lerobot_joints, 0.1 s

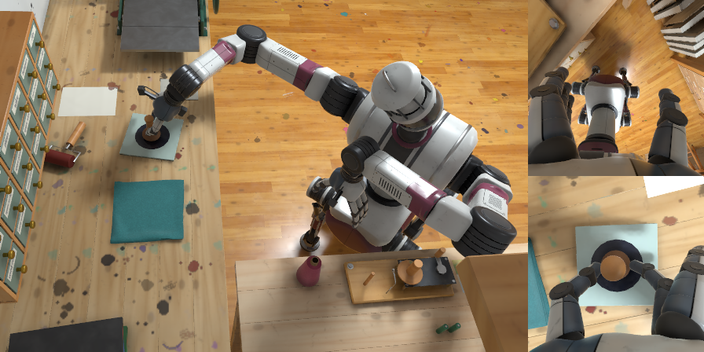R joints 154 92 74 102 65 89 -29, 593 -657 65, 29 -40 -87, -81 -59 0, 39, tips 0 -29 145, 23 100 131, 0 28 146, -23 96 135. L joints 157 9 87 113 120 80 11, 458 -50 106, 0 0 -100, 0 -100 0, 126, tips 0 76 145, 23 -74 147, 0 -74 147, -23 -74 147. Torso joints 26. Camera 1161 106 1189, -48 -28 -83, -62 78 10
{"right_j1.pos": 153.9, "right_j2.pos": 92.1, "right_j3.pos": 74.0, "right_j4.pos": 101.6, "right_j5.pos": 65.0, "right_j6.pos": 88.6, "right_j7.pos": -28.9, "right_grip.pos": 31, "right_thumb_x.pos": 0.0, "right_thumb_y.pos": -29.2, "right_thumb_z.pos": 144.7, "right_index_x.pos": 23.0, "right_index_y.pos": 100.5, "right_index_z.pos": 131.1, "right_middle_x.pos": 0.0, "right_middle_y.pos": 27.6, "right_middle_z.pos": 146.4, "right_ring_x.pos": -23.0, "right_ring_y.pos": 95.8, "right_ring_z.pos": 135.0, "left_j1.pos": 156.8, "left_j2.pos": 9.0, "left_j3.pos": 87.2, "left_j4.pos": 113.0, "left_j5.pos": 119.8, "left_j6.pos": 80.4, "left_j7.pos": 10.9, "left_grip.pos": 100, "left_thumb_x.pos": 0.0, "left_thumb_y.pos": 75.7, "left_thumb_z.pos": 144.9, "left_index_x.pos": 23.0, "left_index_y.pos": -74.1, "left_index_z.pos": 146.5, "left_middle_x.pos": 0.0, "left_middle_y.pos": -74.1, "left_middle_z.pos": 146.5, "left_ring_x.pos": -23.0, "left_ring_y.pos": -74.1, "left_ring_z.pos": 146.5, "t1.pos": 26.3}

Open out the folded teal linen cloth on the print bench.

{"right_j1.pos": 154.1, "right_j2.pos": 92.2, "right_j3.pos": 74.2, "right_j4.pos": 102.0, "right_j5.pos": 65.0, "right_j6.pos": 89.2, "right_j7.pos": -28.8, "right_grip.pos": 31, "right_thumb_x.pos": 0.0, "right_thumb_y.pos": -29.9, "right_thumb_z.pos": 144.6, "right_index_x.pos": 23.0, "right_index_y.pos": 102.6, "right_index_z.pos": 128.9, "right_middle_x.pos": 0.0, "right_middle_y.pos": 27.1, "right_middle_z.pos": 146.4, "right_ring_x.pos": -23.0, "right_ring_y.pos": 104.4, "right_ring_z.pos": 127.5, "left_j1.pos": 156.8, "left_j2.pos": 9.0, "left_j3.pos": 87.2, "left_j4.pos": 113.0, "left_j5.pos": 119.8, "left_j6.pos": 80.4, "left_j7.pos": 10.9, "left_grip.pos": 100, "left_thumb_x.pos": 0.0, "left_thumb_y.pos": 75.7, "left_thumb_z.pos": 144.9, "left_index_x.pos": 23.0, "left_index_y.pos": -74.1, "left_index_z.pos": 146.5, "left_middle_x.pos": 0.0, "left_middle_y.pos": -74.1, "left_middle_z.pos": 146.5, "left_ring_x.pos": -23.0, "left_ring_y.pos": -74.1, "left_ring_z.pos": 146.5, "t1.pos": 26.3}
